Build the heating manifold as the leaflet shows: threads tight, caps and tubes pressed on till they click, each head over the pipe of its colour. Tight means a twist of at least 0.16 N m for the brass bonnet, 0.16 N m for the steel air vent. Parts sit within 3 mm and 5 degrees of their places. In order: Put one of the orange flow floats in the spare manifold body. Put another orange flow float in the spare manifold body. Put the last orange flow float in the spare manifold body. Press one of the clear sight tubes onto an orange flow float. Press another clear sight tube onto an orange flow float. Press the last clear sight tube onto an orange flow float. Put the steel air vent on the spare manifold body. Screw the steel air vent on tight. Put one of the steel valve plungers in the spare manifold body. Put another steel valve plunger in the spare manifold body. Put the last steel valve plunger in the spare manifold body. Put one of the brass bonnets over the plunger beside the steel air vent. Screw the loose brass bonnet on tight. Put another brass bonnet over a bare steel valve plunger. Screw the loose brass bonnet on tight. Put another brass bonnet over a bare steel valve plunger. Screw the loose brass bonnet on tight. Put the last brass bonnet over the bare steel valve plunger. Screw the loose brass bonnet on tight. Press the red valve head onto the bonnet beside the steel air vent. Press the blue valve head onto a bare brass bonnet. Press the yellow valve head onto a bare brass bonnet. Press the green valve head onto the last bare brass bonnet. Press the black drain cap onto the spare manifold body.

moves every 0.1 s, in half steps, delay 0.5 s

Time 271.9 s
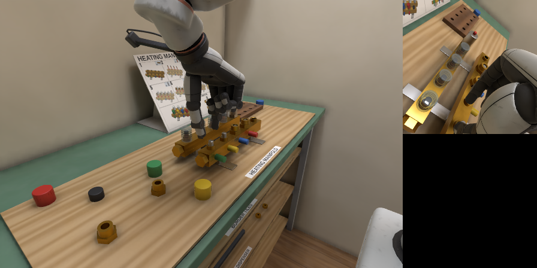C524 R503550376502600500551499586021t521537677i521597678m509562605r486557593l470555584e589467323

R461504454499410504500
R465506461496422504500
R473506468496434504500
R474506472498438506500
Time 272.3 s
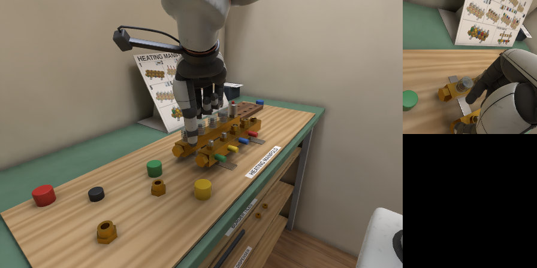C524 R493550367502600501486499599021t521537677i521597678m509562605r486557593l470555584e602464319

R476512476498446506500
R477520477496450504500
R479526479497456503500
R485528487497474503500
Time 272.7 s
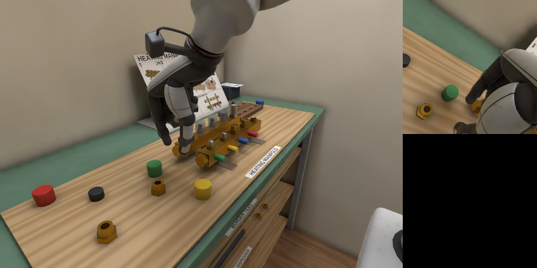C524 R485552357502600501429501570021t521537677i521597678m509562605r486557593l470555584e609464318

R493526496
R499516499
hold
hold
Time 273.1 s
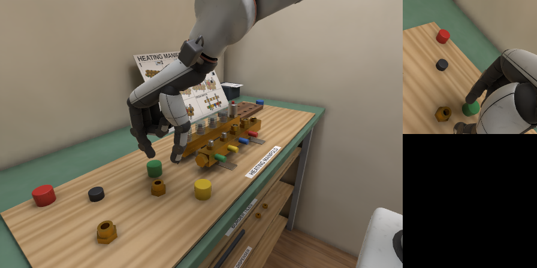C524 R479555351501600501406501533021t521537677i521597678m509562605r486557593l470555584e608464319

R501502501
R500520503
R500540503
R500544500
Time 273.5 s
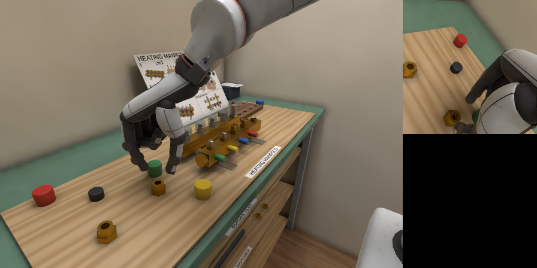C524 R476560349501600501402500522021t521537677i521597678m509562605r486557593l470555584e604464320

R501538499
R501524499
R501510501
hold
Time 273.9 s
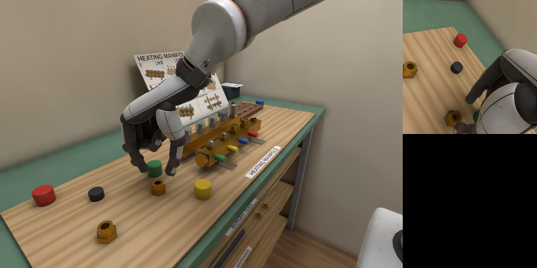C524 R476562349500600500403500523021t521537677i521597678m509562605r486557593l470555584e604464320

R503500500
hold
hold
Rt500503500i500496500
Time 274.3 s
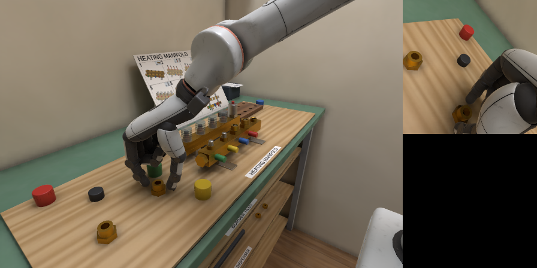C524 R476570349500600500403500522021t521537677i521597678m509562605r486557593l470555584e600465321

Rt500509500i500490500
Rt500512500i501487500
Rt500512500i501487500
Rt501502499i501495498
Rt501505498i501493497m500500498r500500498l500500498
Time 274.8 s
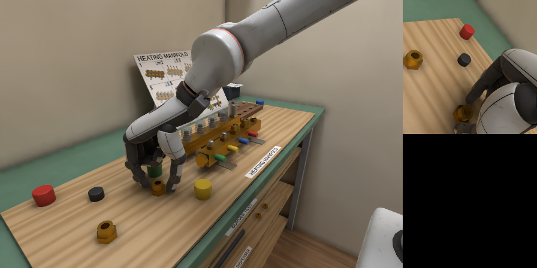C524 R476571349500600500403500523021t521537677i521597678m509562605r486557593l470555584e600465321

R504498501t501505497m500500496r500501496l500501497
R504480501t500510498i501490498m500499495l501501497
R506458505500498500500m500500496r500501497l501501497
R515432513501488501500t501511498i502489498m500500496r500501497l501500497
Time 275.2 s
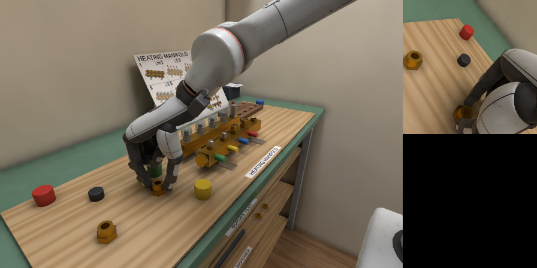C524 R476570349500600500403500523009t521544678i522588680m509562605r486557593l470555584e600465321

R525422520500476500500t501512497i502489497m500500496r500501497l500500497
R530434527500466500500t502513497i502488497r500501497
R531458528499460499500i502487496m500500497r500501497l500501498
R531470528499460499500t502514496i502486495m500501497l500501498
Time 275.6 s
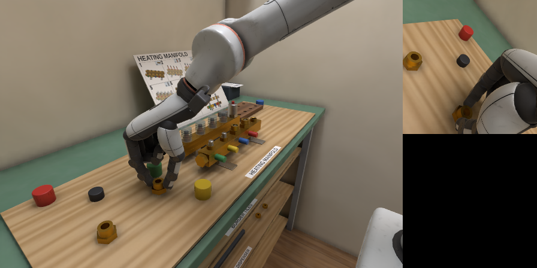C524 R476568349500600500403500522007t521545677i522585678m509562601r486558590l470556581e601465321

R532472531499458499500t501515496i502485495m500501497r500501498
R539476537497452500500t501517495i502484495r500501498l501501498
R546482544497448500500m500500498r500501498
R551488548499444499500t502519494i503483494m500500498r500500498l501501498
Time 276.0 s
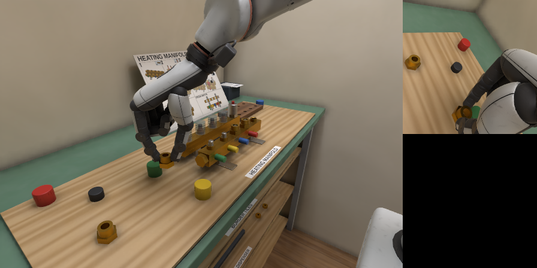C524 R481554354499600501400499503007t521545677i522585679m509562597r486559586l469557578e607464320

R555494552498438496500i503481494m500500497r499500498
R560498556498434496500t502520494i503480493r499501498l500500498
R563500562498430496500
R565500563498428496500t503521494m500501498r500501498l500501498
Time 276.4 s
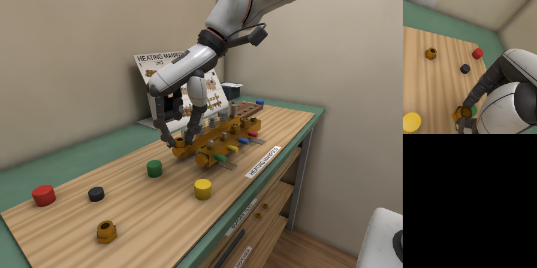C524 R489549361498600501405499469007t521545677i522584679m509563594r486560584l469558576e606464322

R563502562497432495500
R554504551498442493500
R537508536498462493500
R520510520498482493500
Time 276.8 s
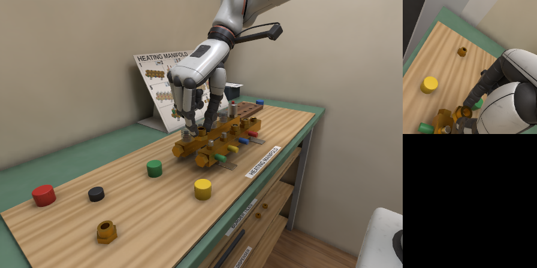C524 R501548372497600501429499429007t521546677i522584679m509563591r485560581l469559574e599465329

R510508509500492494500
hold
hold
hold
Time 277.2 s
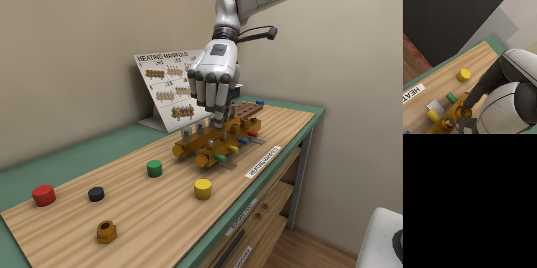C524 R513548383497600500469499405007t521546677i522585679m510564590r486561580l469560572e591470341

R500500497
R498504496
R500506497
R501508499
